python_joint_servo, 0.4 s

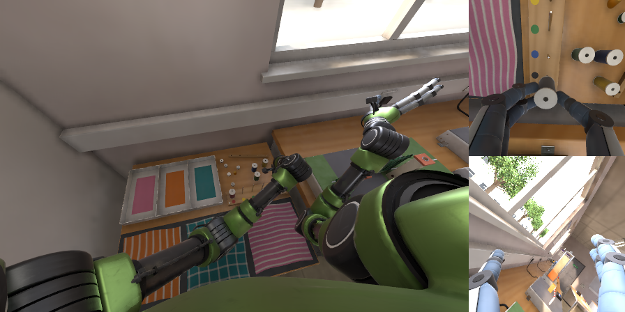R joints 48 13 136 15 -71 30, 463 -636 487, 49 -79 36, -68 -10 72, 126, tips 0 -75 146, 12 74 147, -12 74 147. L joints -63 29 85 -35 -93 -126, 400 -266 115, 0 0 -100, 100 -1 0, 21, tips 0 20 145, 12 -20 146, -12 -17 146. Torso joints 599. Base. Head -10 55. Camera 104 -16 791, 56 -10 -82, -17 -98 0
right.servo_j([0.831, 0.236, 2.379, 0.254, -1.246, 0.516])
right.gripper.move(0.126)
right.move_thumb(0.000, -0.075, 0.146)
right.move_index(0.012, 0.074, 0.147)
right.move_middle(-0.012, 0.074, 0.147)
left.servo_j([-1.097, 0.515, 1.489, -0.607, -1.623, -2.205])
left.gripper.move(0.021)
left.move_thumb(0.000, 0.020, 0.145)
left.move_index(0.012, -0.020, 0.146)
left.move_middle(-0.012, -0.017, 0.146)
torso.move(0.599)
base.move(0.000, 0.000, 0.000)
head.move(-0.174, 0.961)

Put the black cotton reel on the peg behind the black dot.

left.servo_j([-1.098, 0.503, 1.473, -0.607, -1.600, -2.188])
left.gripper.move(0.007)
left.move_thumb(0.000, 0.011, 0.142)
left.move_index(0.012, -0.012, 0.144)
left.move_middle(-0.012, -0.010, 0.144)
